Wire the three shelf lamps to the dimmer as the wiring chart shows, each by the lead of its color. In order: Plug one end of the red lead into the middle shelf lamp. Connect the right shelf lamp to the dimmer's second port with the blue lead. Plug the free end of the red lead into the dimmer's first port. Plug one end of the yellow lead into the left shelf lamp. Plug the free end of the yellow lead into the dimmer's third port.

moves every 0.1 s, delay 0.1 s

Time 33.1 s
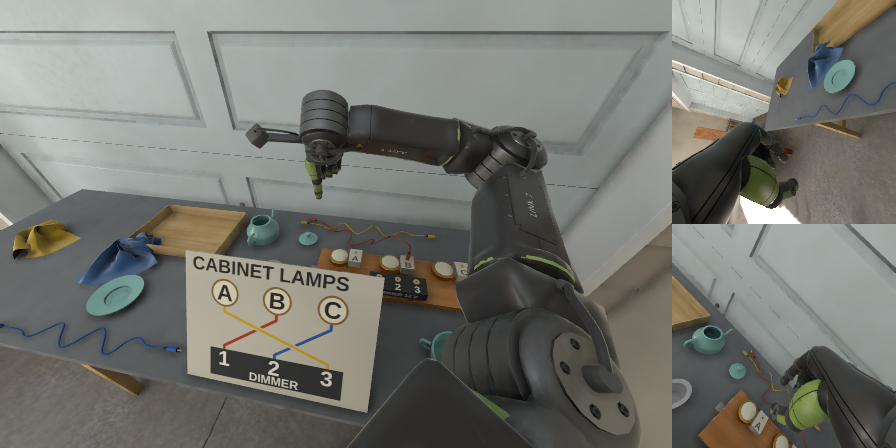C539 R491570368499599514492486599014t515526625i515568625m507543574r490540566l478539559e569541341 L347589265462591485552508415014t515474624i515433625m506457574r490460566l479461560e382566177 E460539

R501487499e500483500 L501487500e500483500
hold
hold
L501498498
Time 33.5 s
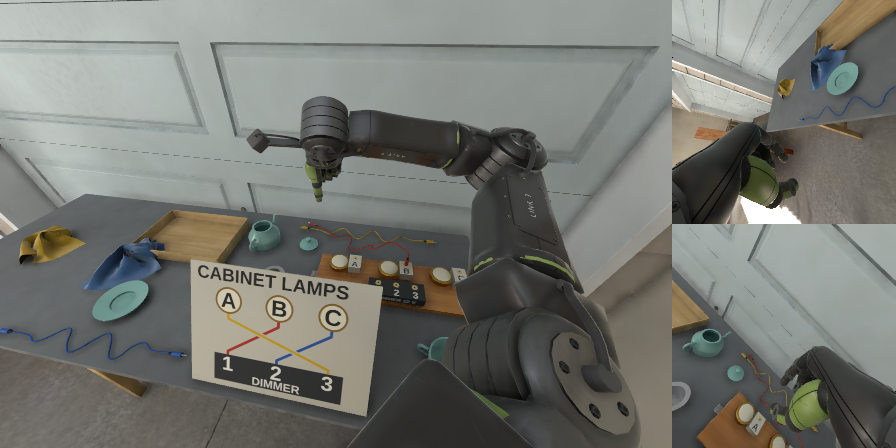C539 R491572368499599514492486599014t515526625i515568625m507543574r490540566l478539559e570542340 L347591265462591485552508415014t515474624i515433625m506457574r490460566l479461560e382566177 E460539

hold
hold
E503500
E519502
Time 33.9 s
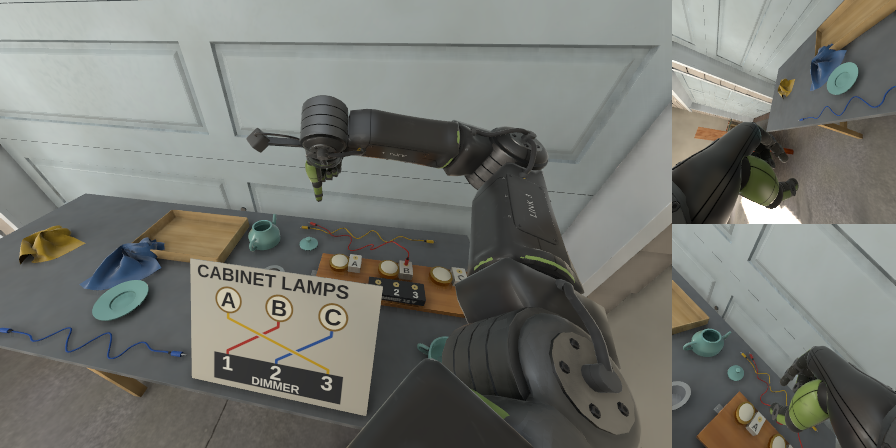C539 R492571368499599514492486599014t515526625i515568625m507543574r490540566l478539559e570541340 L347590265462591486552508415014t515474624i515433625m506457574r490460566l479461560e382566177 E460539

E547506
E581510
E611513
E632515
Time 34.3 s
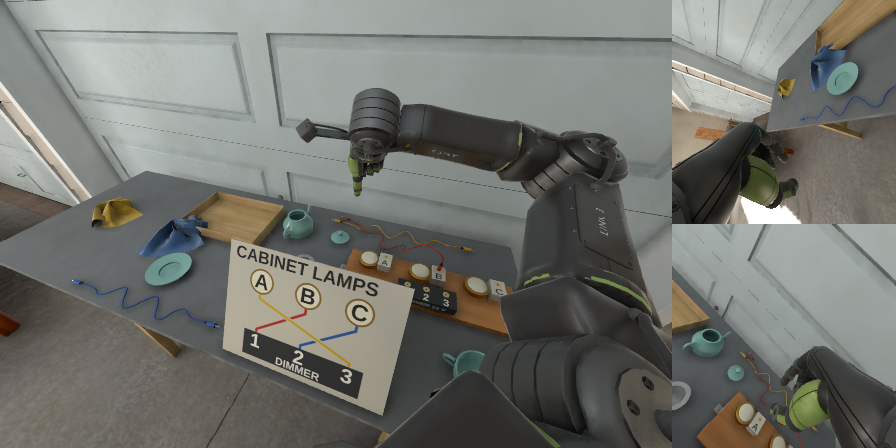C541 R531571366503599513520486597014t515526625i515568625m507543574r490540566l478539559e598541317 L364590307459591497526508404014t515474624i515433625m506457574r490460566l479461560e372565213 E476541

E639516
E631516
E609513
E576509
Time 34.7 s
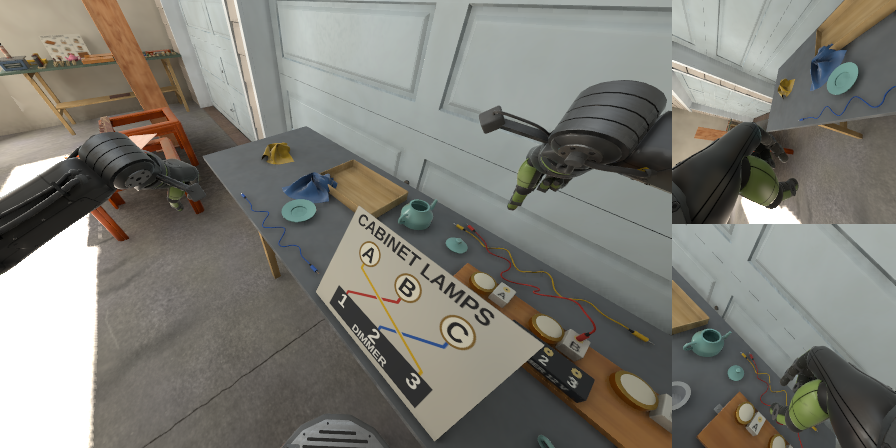C545 R601569330510599510569486571014t515526625i515568625m507543574r490540566l478539559e631539252 L428588371464591519470508405014t515474624i515433625m506457574r490460566l479461560e384564287 E509545

hold
L500499499
hold
hold
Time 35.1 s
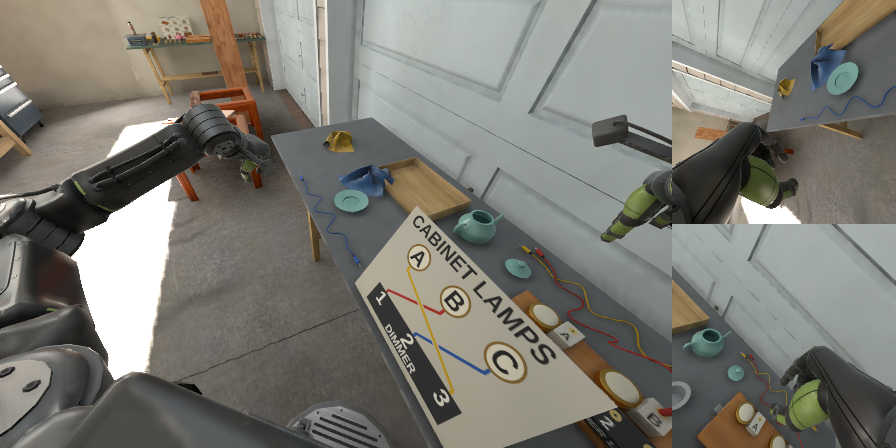C546 R614569315511599508579486560014t515526625i515568625m507543574r490540566l478539559e633539234 L449588380467591524457508410014t515474624i515433625m506457574r490460566l479461560e394563303 E517546

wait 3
B500501500
B501506497
B502513493
R498498500500500499500 B503521488
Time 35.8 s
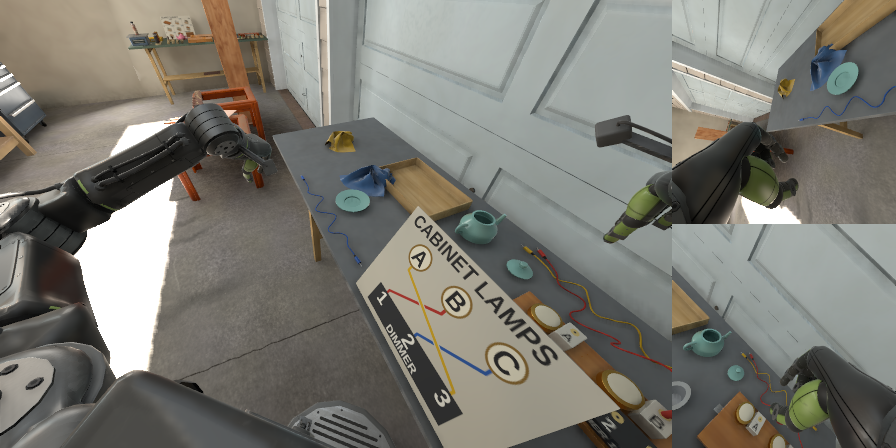C546 R614569315511599508579486560014t515526625i515568625m507543574r490540566l478539559e631539234 L449588380467591524456508410014t515474624i515433625m506457574r490460566l479461560e392563305 E517546

B504528484
B505535480
B506541476
B507546473
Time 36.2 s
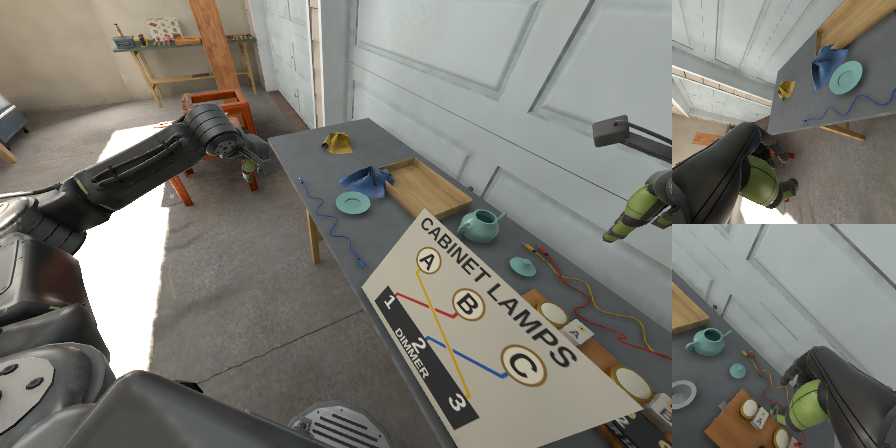C546 R614569315512599508579486560014t515526625i515568625m507543574r490540566l478539559e630539234 L448588381467591524457508410014t515474624i515433625m506457574r490460566l479461560e392563306 E517546

B508551470
B509555468
B510558466
B510561465
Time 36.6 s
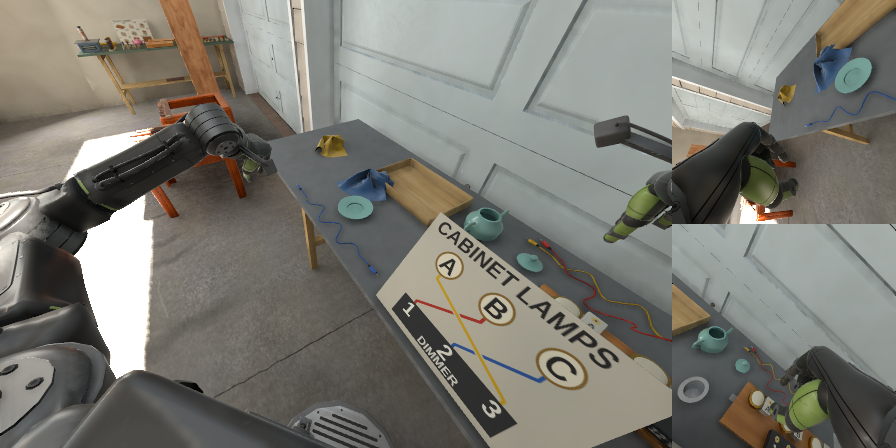C546 R614569315512599508579486560014t515526625i515568625m507543574r490540566l478539559e630539234 L449588381467591524456508410014t515474624i515433625m506457574r490460566l479461560e392563307 E517546

B510563463
B511564463
B511564463
B510562464
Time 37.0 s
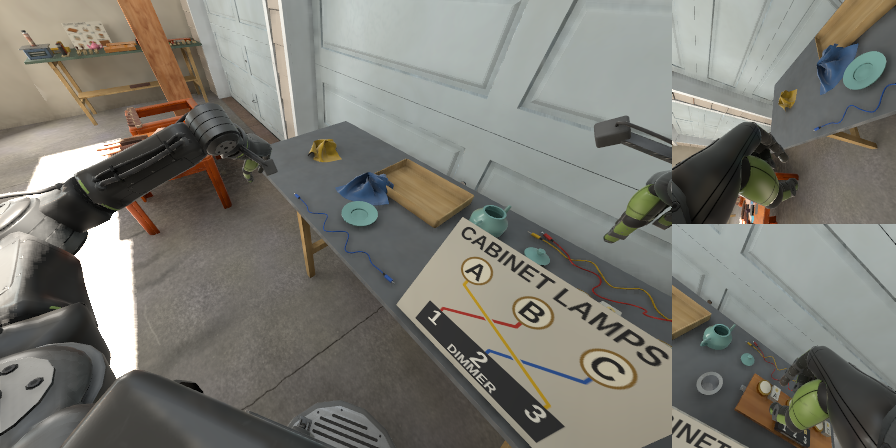C546 R614569315512599508579486560014t515526625i515568625m507543574r490540566l478539559e630539234 L449588381467591524456508410014t515474624i515433625m506457574r490460566l479461560e392563307 E517546

B510561464
B510559466
B509555468
B508550471
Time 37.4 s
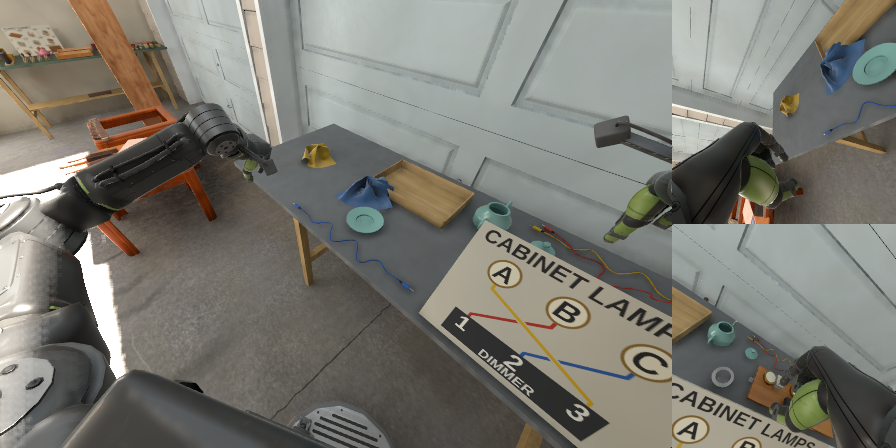C546 R614569315512599508579486560014t515526625i515568625m507543574r490540566l478539559e631539233 L449588380467591524456508410014t515474624i515433625m506457574r490460566l479461560e393563306 E517546

B507546473
B506541476
B505534480
B504528484
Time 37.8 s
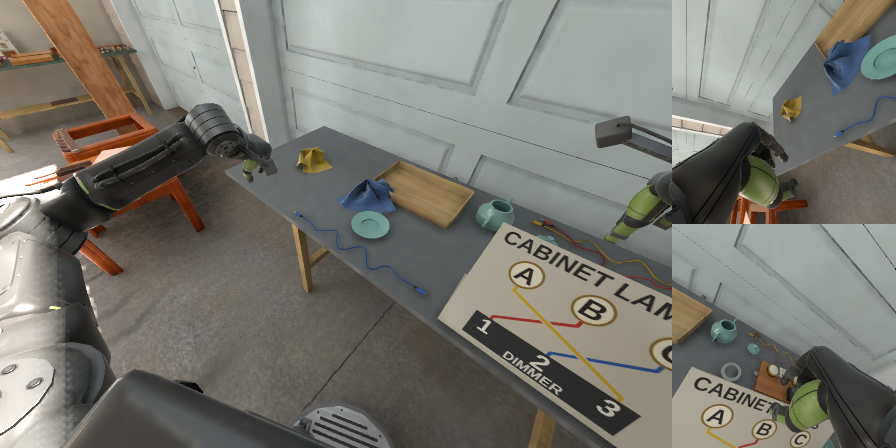C546 R615569315512599508579486560014t515526625i515568625m507543574r490540566l478539559e632539233 L449588380467591524456508410014t515474624i515433625m506457574r490460566l479461560e394563305 E517546

B503521488
B502513492
B501506496
hold
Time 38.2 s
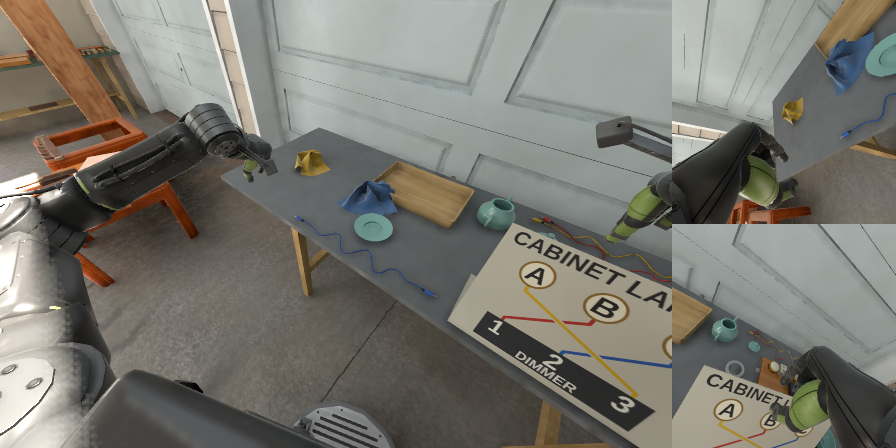C546 R615569314512599508579486560014t515526625i515568625m507543574r490540566l478539559e634539233 L450588380467591524456508410014t515474624i515433625m506457574r490460566l479461560e395563303 E517546

hold
hold
hold
hold
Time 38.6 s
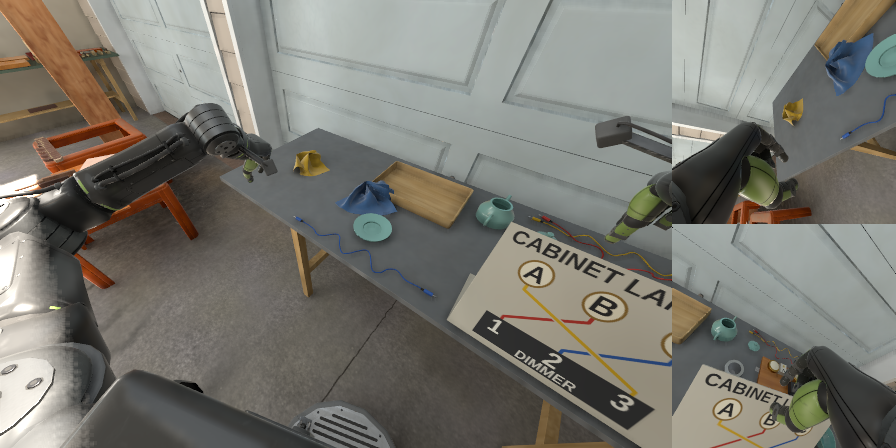C546 R614569315512599508579486560014t515526625i515568625m507543574r490540566l478539559e632539234 L449588380467591524456508410014t515474624i515433625m506457574r490460566l479461560e393563304 E517546

hold
hold
hold
R496505501499500499500t500501500i500499500 L502502501t500499500
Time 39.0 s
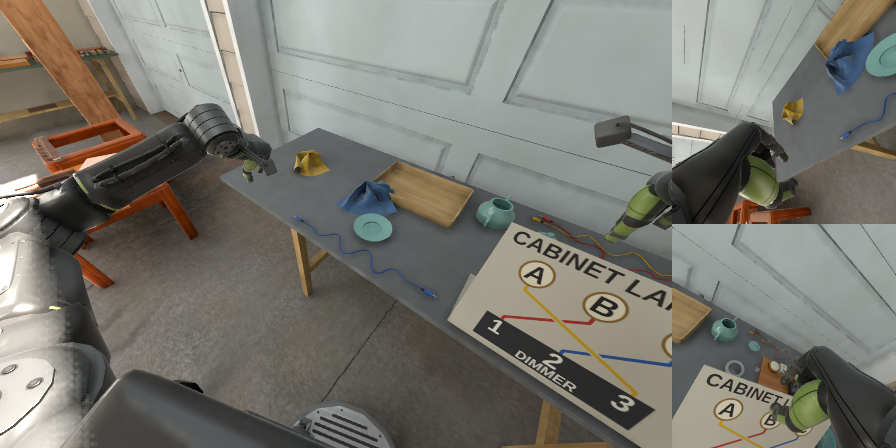C546 R614569315512599508579486560014t515526625i515568625m507543574r490540566l478539559e633539234 L449588380467591524456508410014t515474624i515433625m506457574r490460566l479461560e394563303 E517546

R491514504497499497500t501505499i501497499m500500499 L504506504501501501500i500501500
R484526508494498495500t500502500i500498500m499500500 L506513509502501503500t501493499i501506499m500500499r500500499l500500499
R478535511493498493500t501506499i501496499m500500499 L509517513502501503500t500499500i500501500m500499500r500500499l501500500
R472538514491498492500t501511497i501490498m500500497r500500497l501500498 L512518516502501504500t500493499i500506499m500500499l500500499
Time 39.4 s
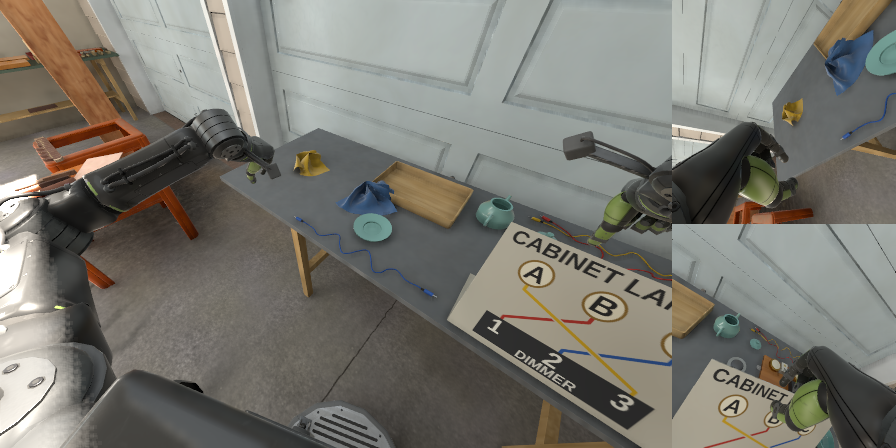C546 R610577317517599502577485562010t515529624i515565625m506543574r490540566l478539559e630540244 L451592384465590526455508411009t515470624i516436625m506457574r490460566l479461559e397566306 E517546

R468535516491497492500t500501500i500499500m500501500r500500501l501500500 L513516518503502504500t500502500i499498500m500500501r500500501l500500501
R464529518491497492500t499494501i499504501m500500502e473497551 L515510521503502504500
R461524519491497492500m500500502e464486552 L515505523503502504500
R460521519491497492500e459491551 L516503523504502504500
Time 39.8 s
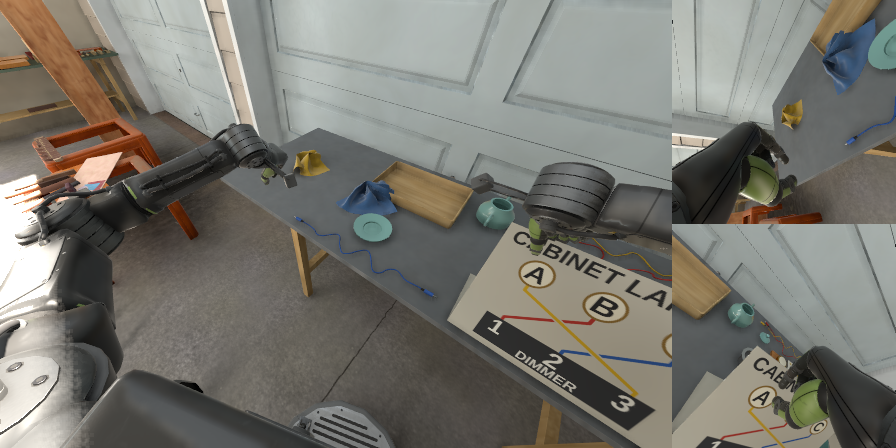C546 R595592324529595490572485567008t515531624i516564625m506543574r490540566l479539559e619538264 L457598392460587529453508412010t515471624i515435625m506456575r490460566l478461560e405569312 E517546

R461523519491498492500e457503548 L516506521504502505500
R466530516491498492500 L514516516504502506500
R473539512491497492500 L511528512504502506500
R482545508491497492500 L508540509504503506500
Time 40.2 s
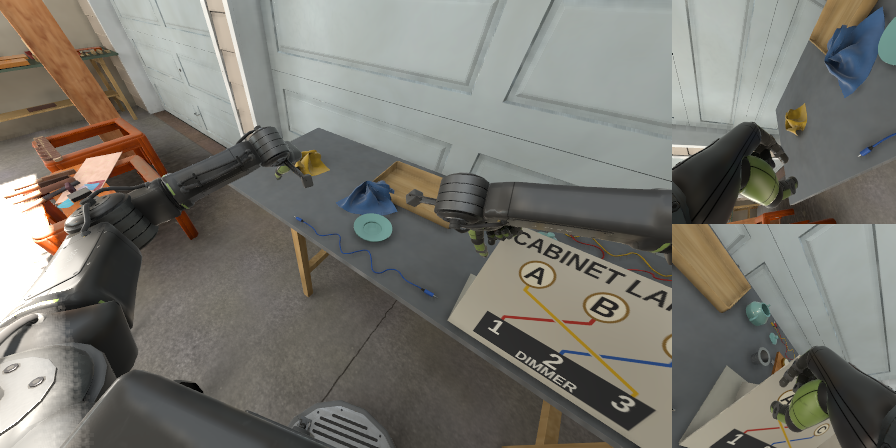C546 R580604332541588478568486572011t515528624i515565625m506543574r490540566l479539559e601543282 L463604401455582535450509414011t515472624i515435625m506456575r490460567l478461560e414573316 E517546

R487547506491497492500 L507546507505503506500
R488549506491497492500 L507549505505503507500e514520500
R487550506491497492500 L507549504505503507500e517521500
R487549506492497492500 L506549505505503506500e519523499
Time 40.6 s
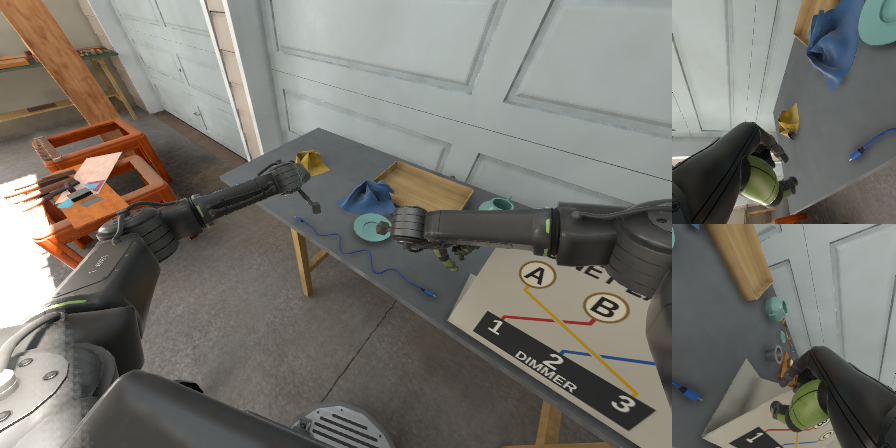C546 R574625335553578467564489576011t515528624i515565625m506543574r490540566l479539559e586556291 L465624406448575542445509417011t515472624i515435625m506456575r490460567l478461560e419582316 E517546

R489548506492497493500 L505549505504503506500e521522499
R492544504493497494500 L504543503503502505500e521519499
R494537502496498496500e475535499 L503535502503501504500
R497525500498499498500e485528497 L503524501502501502500
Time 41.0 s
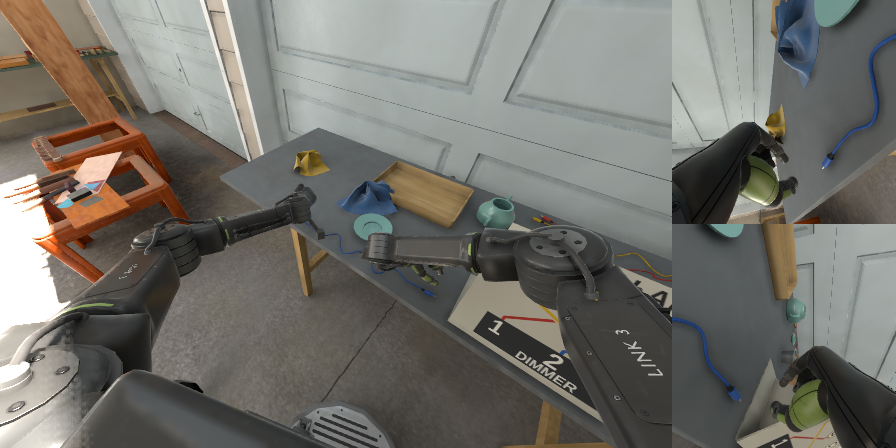C546 R570645337562568461560491580011t515528624i515565625m506543574r490540566l479539559e572572293 L467645408444568547442508419011t515472624i515435625m506456575r490460567l478461560e428591315 E517546

R500514499e495518496 L502514499
R501505499 L501505499
R501501498
hold
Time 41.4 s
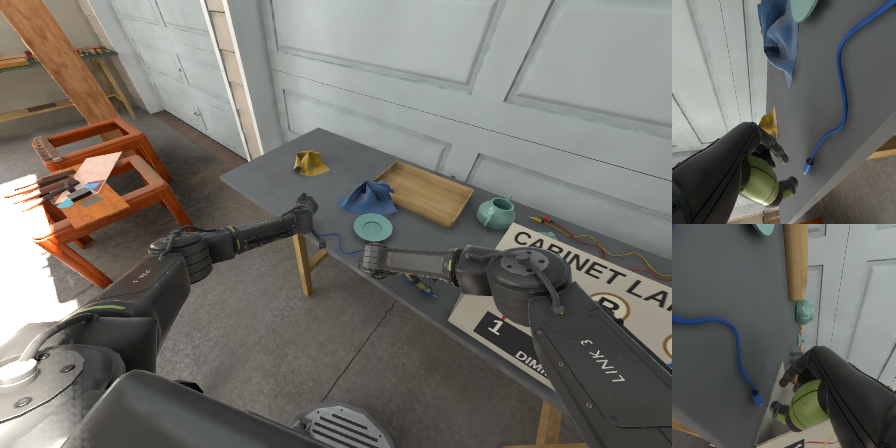C546 R569650337563567460559492580011t515528624i515565625m506543574r490540566l479539559e571576292 L467650409443567548441508420011t515472624i515435625m506456575r490460567l478461560e429592315 E517546

R501499499
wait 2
R502499498 L501498498
R502499497 L502497498
hold
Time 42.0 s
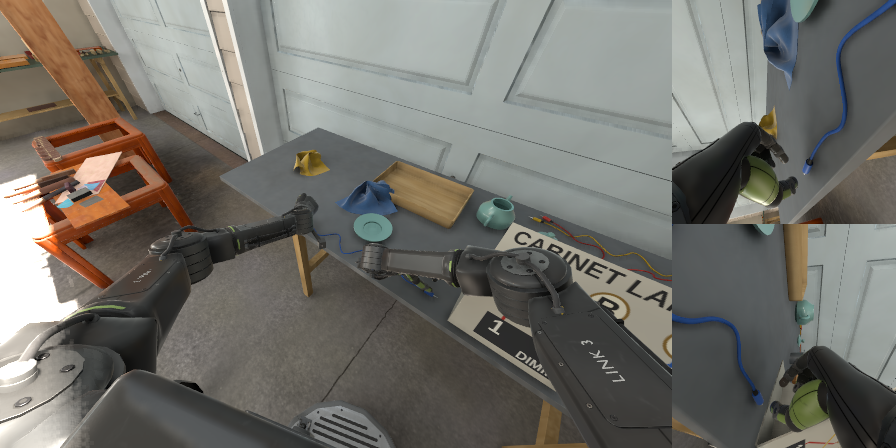C546 R570651337563567460559492580011t515528624i515565625m506543574r490540566l479539559e572576292 L468650409444567548441508420011t515472624i515435625m506456575r490460567l478461560e429592315 E517546

hold
hold
R498503497 L501504499
R497509496e495512497 L501510498
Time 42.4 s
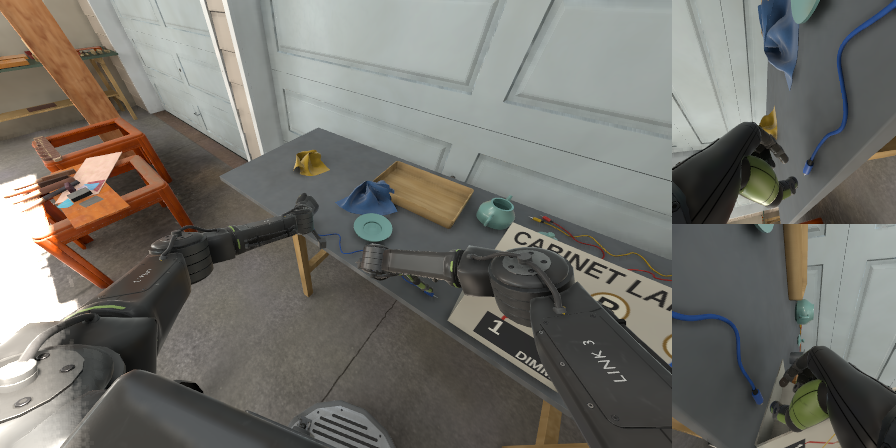C546 R570651337563567460559492580011t515528624i515565625m506543574r490540566l479539559e571577292 L468651409444567548441509420011t515472624i515435625m506456575r490460567l478461560e430593315 E517546

R496515494e495520494 L501515498
R497518494e494522493 L502516498
R498515496e494518494 L502513498
R500508498e496512496 L501507499
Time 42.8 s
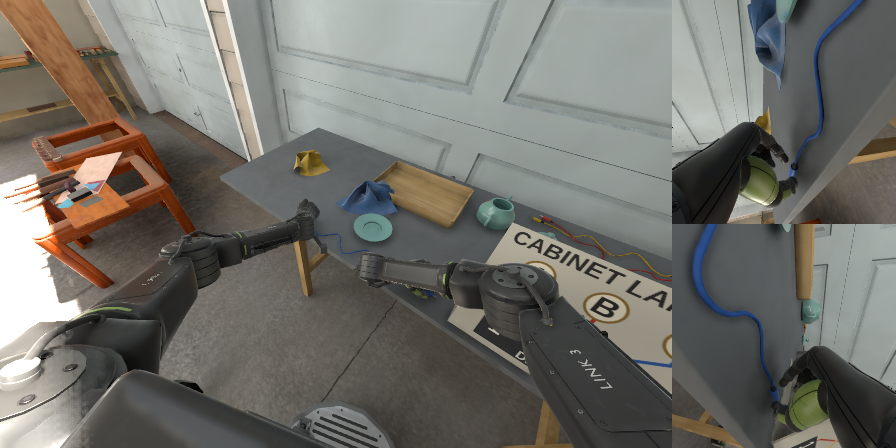C546 R568658335563567460559492580011t514528624i515565625m506543574r490540566l479539559e569585290 L468658408444567548441508420011t515472624i515435625m506456575r490460567l478461560e433596314 E517546

R501503498 L501503499
Rt503500501
hold
Rt504499501 Lt504500501
Rt504505500i500497500 Lt503496501i500503501
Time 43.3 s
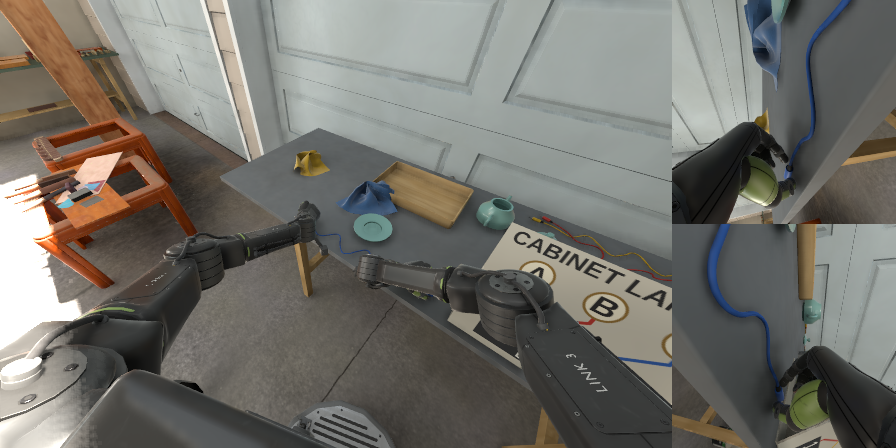C546 R568659336563567460559492580010t512529624i515565625m506543574r490540566l479539559e569586290 L469659409443567548441508420011t512472624i515435625m506456575r490460567l478461560e434596314 E517546

Rt503505500 L499501499
Rt503506500i500497500e501505498 Lt503494500i501505500
R503501499t503506500i500497500 L499502500t503493500i501507500
Rt503506500i500497501e502506497 Lt503493500
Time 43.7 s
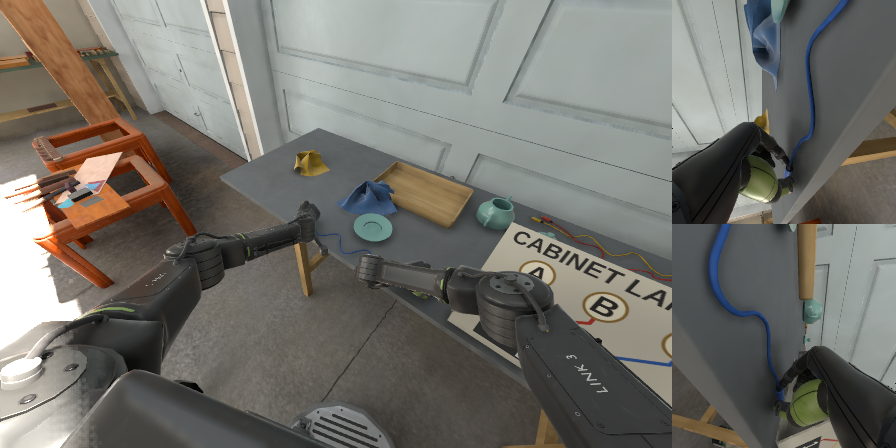C546 R568659336563567460559492580004t512533624i515562625m506543574r490540566l479539559e570587289 L469659409443567548441508420004t512467625i516440626m506456575r490460567l478461560e435596315 E517546

R502501499t503506500i500497501 L499502499500499500500t503493500i500507500
Rt503506500i500495500 Lt503498499i501507499
Rt503503499i500497499 Lt503494498i501507497m500500499r500500499l501500499
Rt503507497i501493497m500500499r500500498l500500499 Lt504489496i502512495m500500497r500500497l501500497
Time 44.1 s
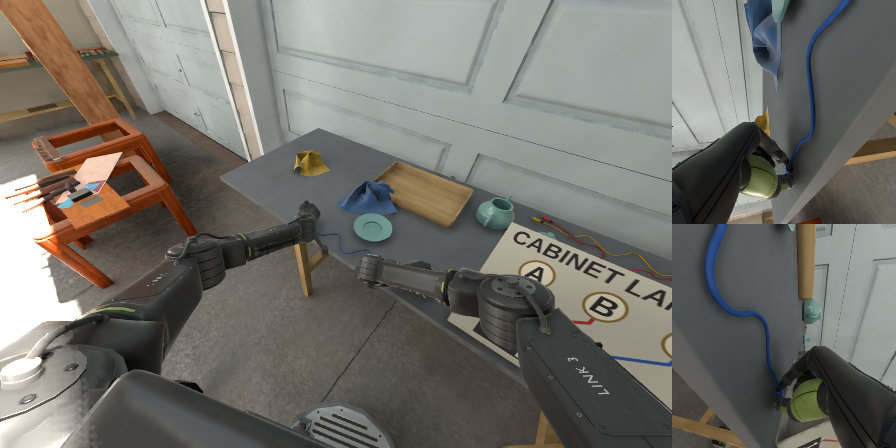C546 R568659336563567460559492580000t512536625i515560626m506543574r490540566l479539559e570588289 L469659409443567548442509419001t512465625i516442627m506456574r490460566l479461560e435596315 E517546

Rt504512496i502488496m500500497r500500497l500500497 Lt504485495i503515494
R501503498t504513496i502487496e500506497 L500503498m500500497r500500497l501500497
R500504498m500500497r500500497l501500497e499508496 L500504497t503488496m500500497r500500497l501500497
R500505498m500500497r500500497e499508496 L500506497m500500497r500500497
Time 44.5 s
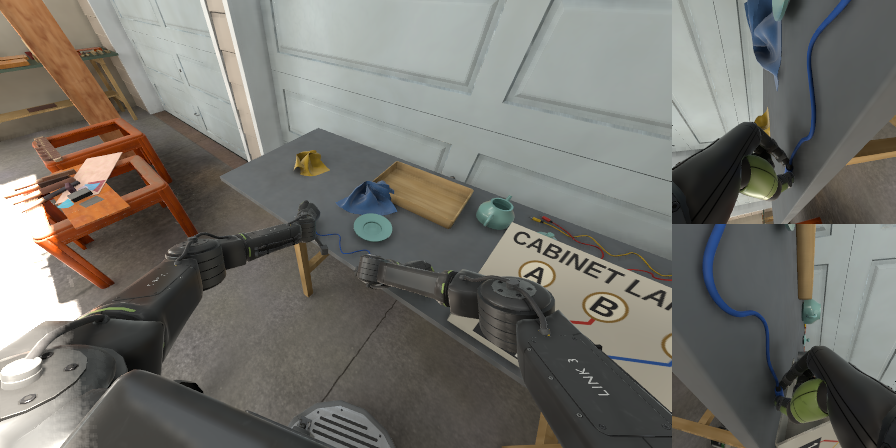C546 R569659336563566461559491580000t512538624i516559626m507544571r490540563l479539556e570589288 L468659410443566548442509419000t513463624i516442626m506456570r490460562l479461556e435596315 E517546

Rm500500497r500500497l500501498 Lm500500497r500500497l500500498
Rm500500497r500500497l500500498 Lm500500497r500500497l500500498
R501501499 L500502498
R501496499m500500497r500501497l500501498e503493503 L499497498m500500497r500499497l500499498
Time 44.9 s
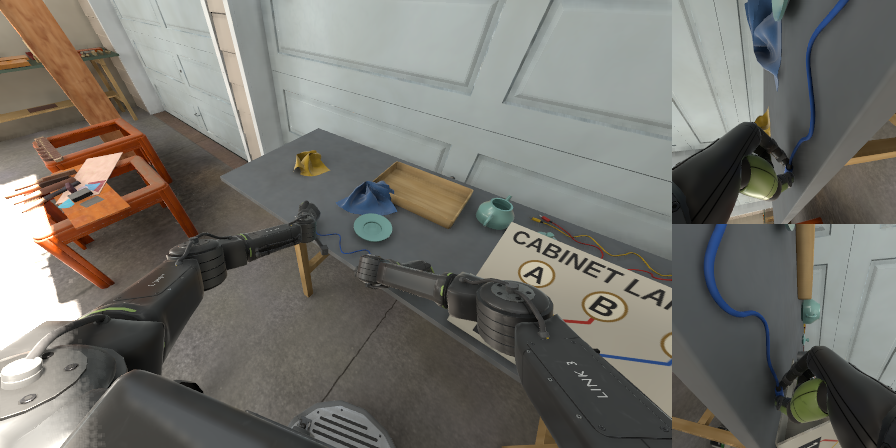C546 R569659336564566461559491580000t512538624i516559626m507544568r491540559l479540554e570590288 L469659410443566549442509419000t513463624i516442626m506456567r490460559l479461553e435596315 E517546

R501487499e506484506 L499488498
R500477499t502510497i502489496m500500497l500501498e508477508 L500477497m500500497l500499499
R499467503502500502500t501506498i501493498r499501499l500501499e509472510 L501466492500499497500t502491498i501510497m500499498r500499499l500499499
R498460509503500504500t501505498i501494498m500501499e509466510 L502461486499498495500t501494499i500507498r499498500l500499500
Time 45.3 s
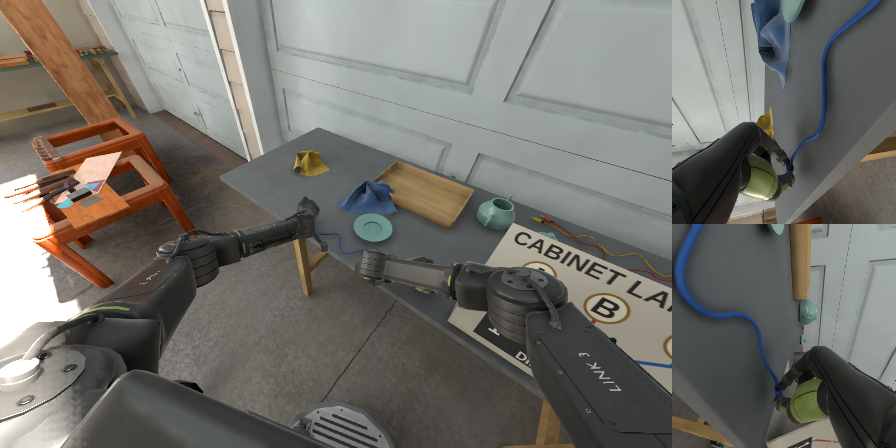C546 R568650336563568461559491580000t513537624i516558626m507544564r490541557l479541551e573581290 L468651407444568548442509419000t513464624i517443626m507456564r490459557l478460551e429593314 E517546

R496456515504500506500t501507498r499501500l500500501e507463509 L504458482499497493500t502493498m500500501l500499501
R495455521505500508500t501506498i501495498m500500501r500500501 L506457478498496491500t502491497i501509497
R495454524506500509500l500499502 L506457476498495489500t502490497i502510496
R494453524506500509500m500499502r500500501 L506456476498495489500t502489497i502511496m500500499l500500499
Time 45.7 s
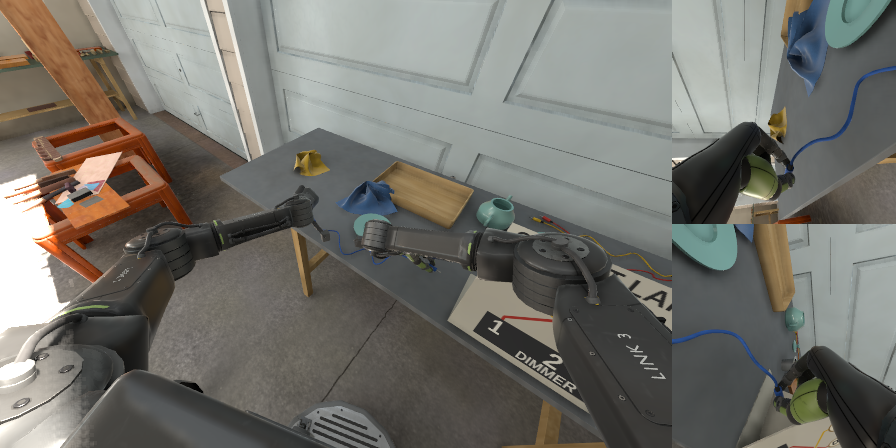C546 R566632346555577467560492580000t513536624i516559625m507544565r490542558l478541553e577566293 L471633399451576544448515416000t513465624i516443626m507456564r490458557l478459552e420588313 E517546

R494454524507500509500r500500501 L506456476497495489500t502487496i502512495r500499499e486486500
R494455524507500510500 L506456475497494488500t502486496i502513496e488485501
R495459525507500511500 L505461475497494487500
R496463525508500511500 L505465476497494486500r500500499
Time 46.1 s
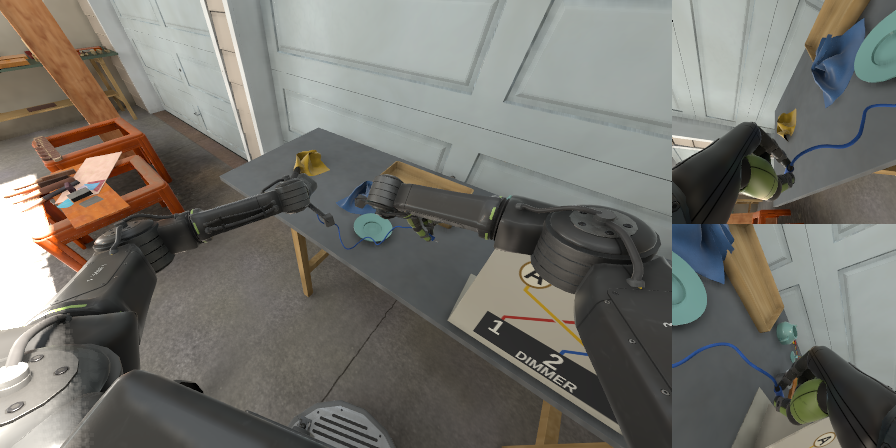C546 R562613357542587475561493579000t513537624i516559625m507544566r490542559l478540553e578555294 L473616388463585537458521412000t513464624i517443626m507455563r490457557l478459551e413582312 E517546

R496468524510500512500 L504470475497493485500i502514495
R496472523510499513500 L504474475497492484500
R496473522510499513500 L504476475497492483500
R496473522510500513500 L504476475497493483500
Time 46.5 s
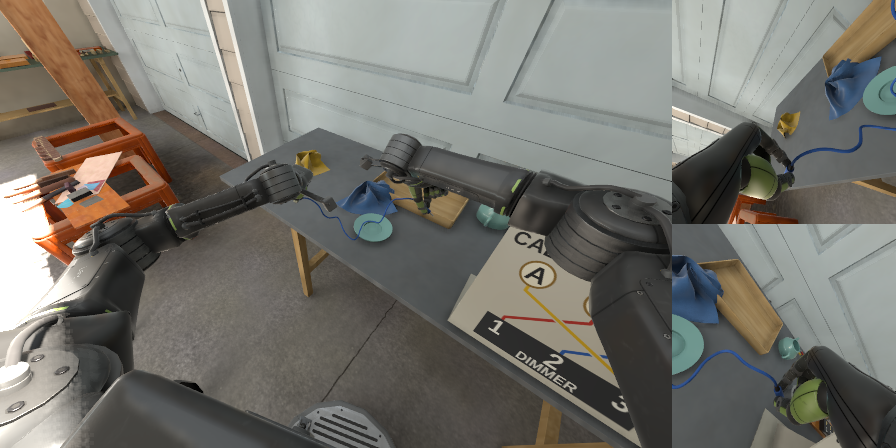C546 R559601368525596488561494579000t513537624i516559625m507544566r490542559l478540554e580549293 L476605378481593531473525407000t513464625i517443626m507456563r490457556l478459551e409580310 E517546

R497474521510500513500 L504476476497493484500
R497477519509499512500 L503478479497493486500
R497482515507500509500l501500500 L503483483497495489500
R498488510505500506500 L503489489498497493500t502489497i501512496m500499499
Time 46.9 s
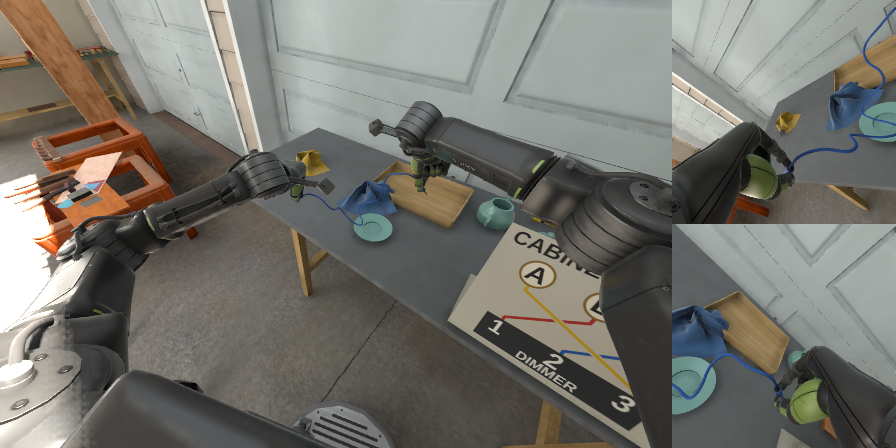C546 R557592378509600500562495578000t513537624i516559625m507544566r490542559l478540554e580547293 L478596369498596526488526404000t513464625i517443626m507456563r490457556l478459551e406580309 E517546

R499494504 L501494494t502492498i501508497
R501497500501500501500 L501497497t502493498i501506498m500500501r500500501l501500501
L501498499500500500500m500501503r500501502
Ll501500502
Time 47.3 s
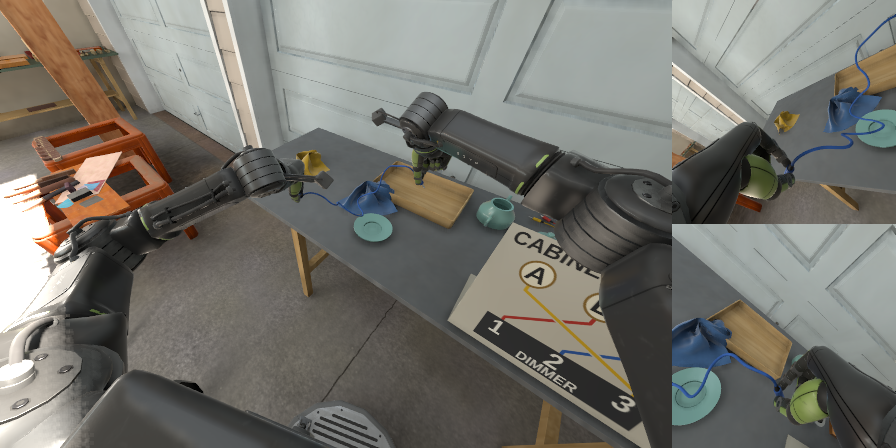C546 R556590379506600502562495578000t513537624i516559625m507544566r490542559l479541554e580546293 L478595368501597526489525404001t513465625i517443626m507455564r490457557l478459552e406579308 E517546

hold
hold
R500500497
hold
hold
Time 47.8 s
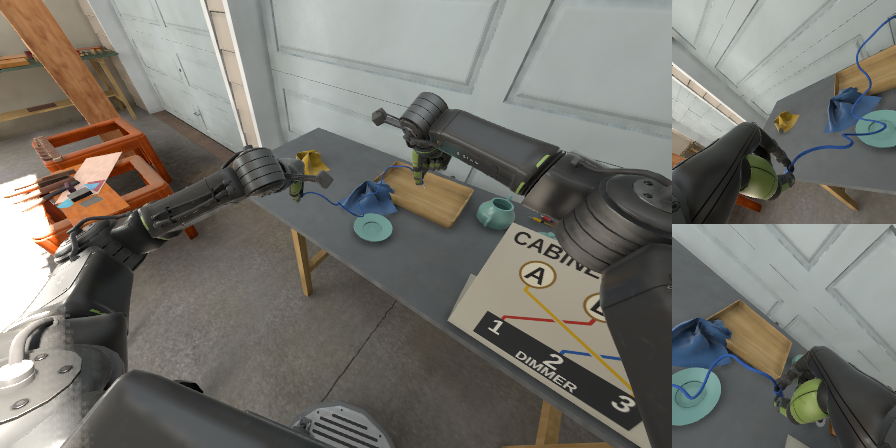C546 R556590379506600502562495578000t513537624i516559625m507544566r490542559l479541554e580546293 L478595368501597525489525404000t513465625i517443626m507456565r490458558l479459553e406579309 E517546

hold
Le498494501
Le495485502
Le494477503
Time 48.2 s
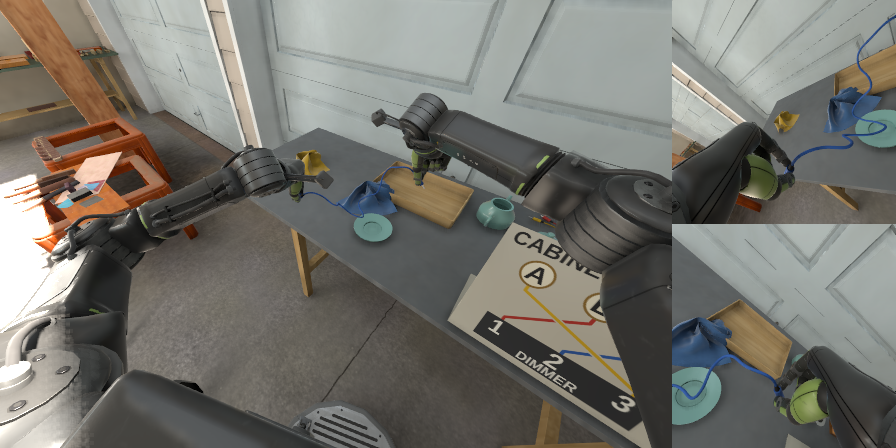C546 R556591379506600502562495578000t513537624i516559625m507544566r490542559l479541554e580546293 L478595368501597525489525404000t513465625i517443626m507456565r490458558l479459553e405576309 E517546

Le494475503
Le493474502
Le496477502
Le495477501
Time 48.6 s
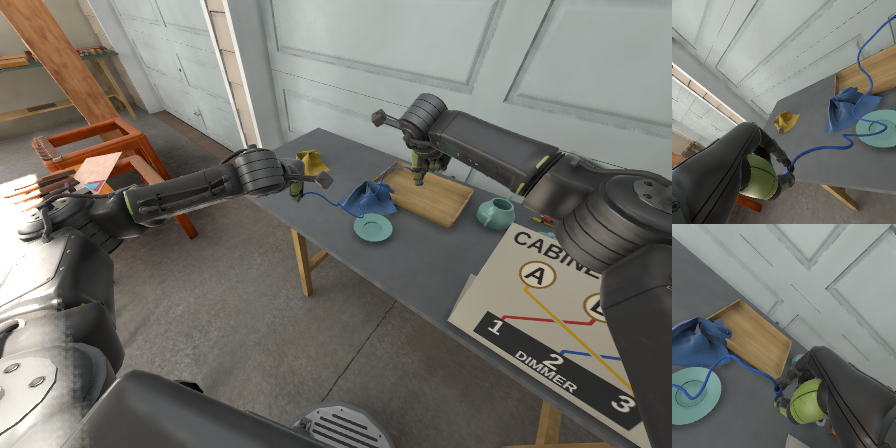C546 R556591379506600502562495578000t513537624i516559625m507544566r490542559l479541554e580546293 L478595368500597526490525404000t513465625i517443626m507456565r490458558l479459553e402566310 E517546

Le496475501
Le498478501
Le499479501
Re498500500 Le500477501
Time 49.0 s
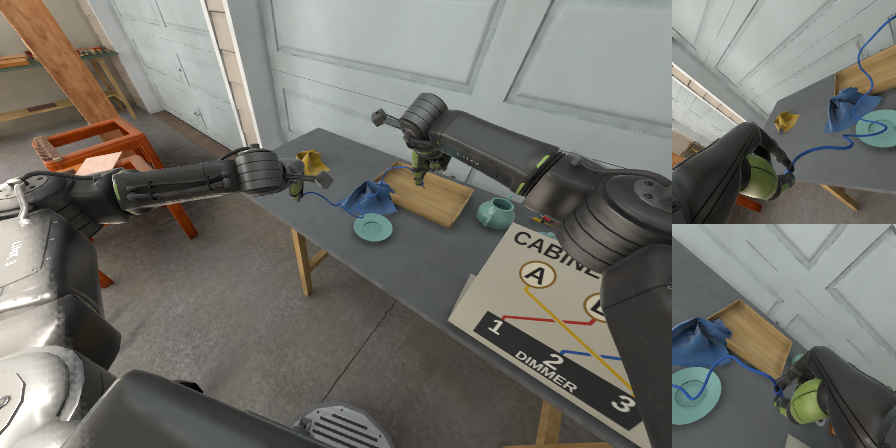C546 R556591379506600502562495578000t513537624i516559625m507544566r490542559l479541554e580547293 L478595368501597526489526404000t513465625i517443626m507456565r490458558l479459553e401556310 E517546

Le502477501
Re498504501 Le501477500
Le502476500
Le503479500
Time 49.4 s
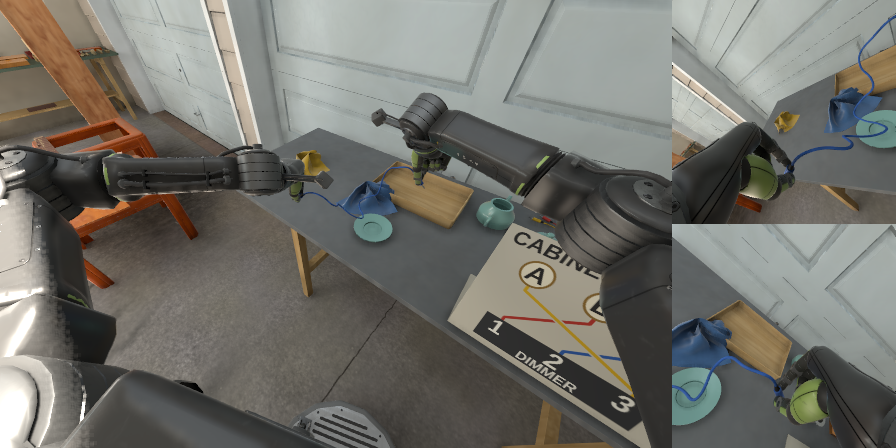C546 R556591379506600502563495578000t513537624i516559625m507544566r490542559l479541554e580547293 L478595368501597526490525404000t513465625i517443626m507456565r490458558l479459553e401545310 E517546

Le505477500
Le506478500
hold
hold
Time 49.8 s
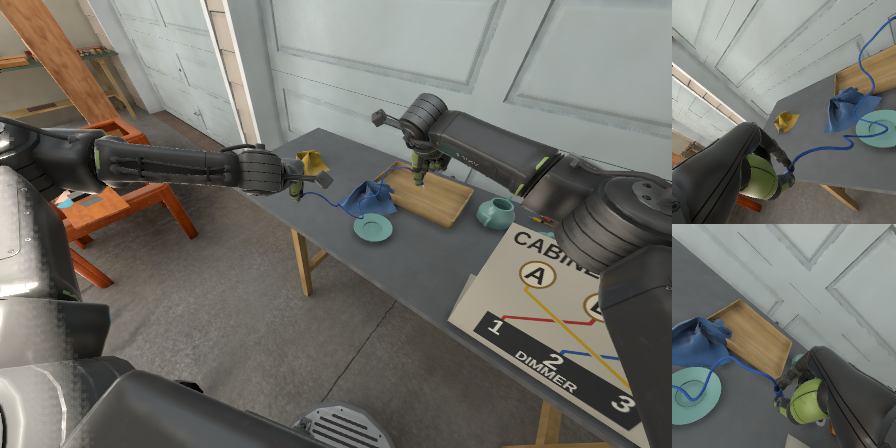C546 R556591379506600502563495578000t513537624i516559625m507544566r490542559l479541554e580547293 L478595368501597526489526404000t513465625i517443626m507456565r490458558l479459553e403537310 E517546

hold
hold
B501499499
B504497493
B510494484
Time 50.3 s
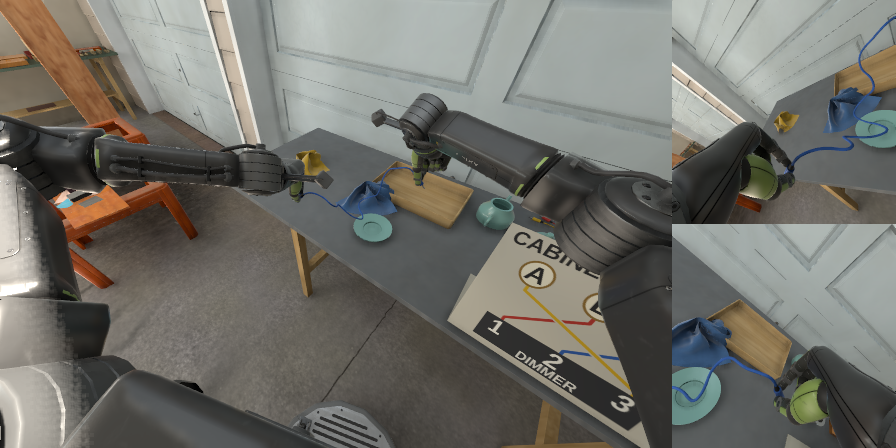C546 R556590379506600502562495578000t513537624i516559625m507544566r490542559l479541554e581547294 L478595368501597526490526404000t513465625i517443626m507456565r490458558l479459553e404538310 E517546

B516490474
B522486465
B527483457
B532479449
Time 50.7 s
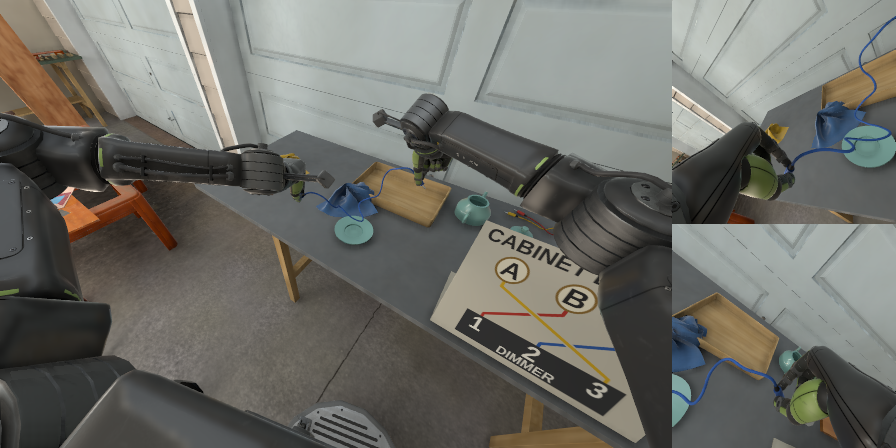C546 R557591380506600502562495578000t513537624i516559625m507544566r490542559l479541554e581547294 L479595368501597525489525404000t513465625i517443626m507456565r490458558l479459553e404537311 E517546

B536476442
B539473436
B542471430
B545468425
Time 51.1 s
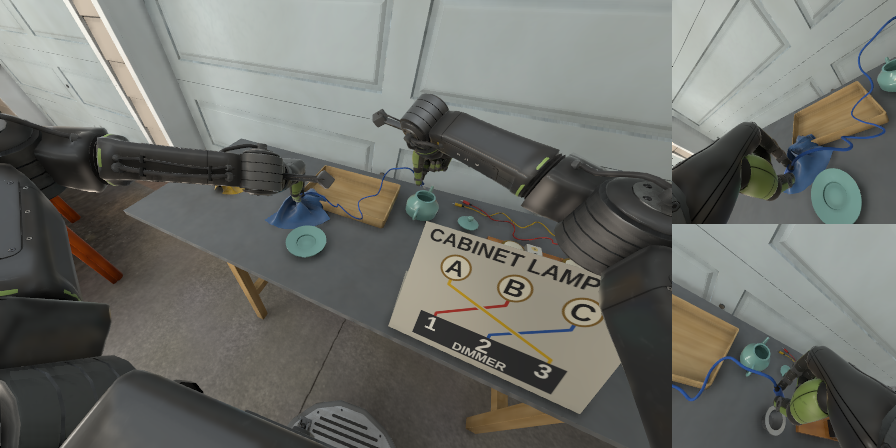C546 R557591379506600502562495578000t513537624i516559625m507544566r490542559l479541554e582547293 L479595368501597525489525404000t513465625i517443626m507456565r490458558l478459553e404537310 E517546

B547467422
B548466420
B549465418
B549465419
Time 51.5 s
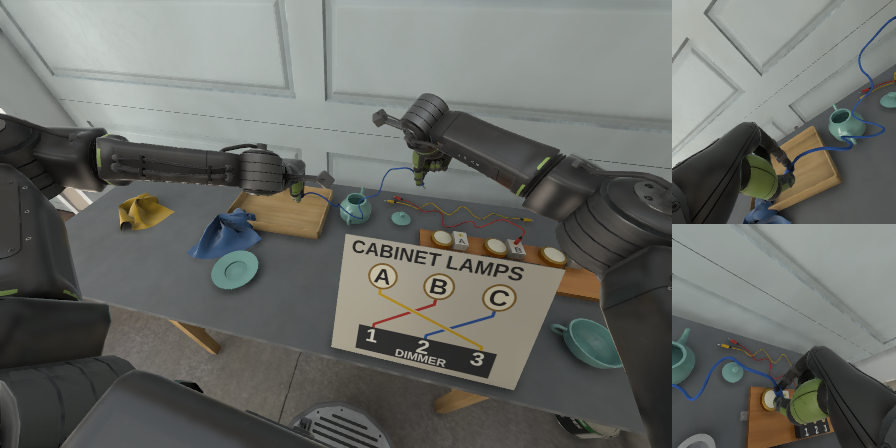C546 R557591379506600502562495578000t513537624i516559625m507544566r490542559l479541554e581547292 L479595368501597525489525404000t513465625i517443626m507456565r490458558l479459553e404537309 E517546

B548466420
B547467422
B545469425
B542471430
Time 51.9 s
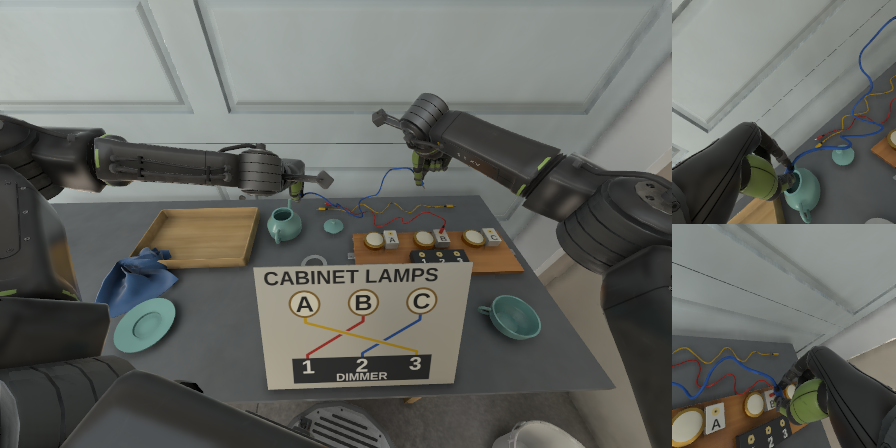C546 R556591379506600502562495578000t513537624i516559625m507544566r490542559l479541554e581547292 L478595367501597525489525404000t513465625i517443626m507456565r490458558l479459553e403537309 E517546

B539473436
B535476442
B531479449
B527482456
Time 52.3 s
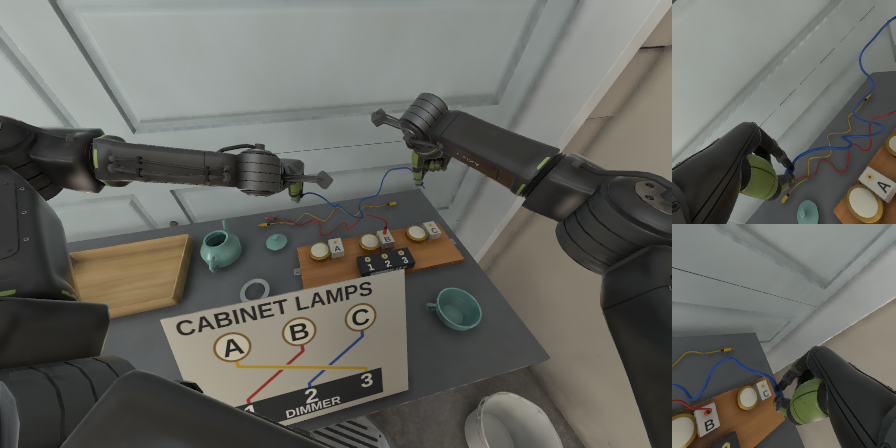C546 R556591378506600502562495578000t513537624i516559625m507544566r490542559l479541554e580547292 L478595367500597525489525404000t513465625i517443626m507456565r490458558l479459553e402538309 E517546

B522486465
B516490475
B510494484
B504497493
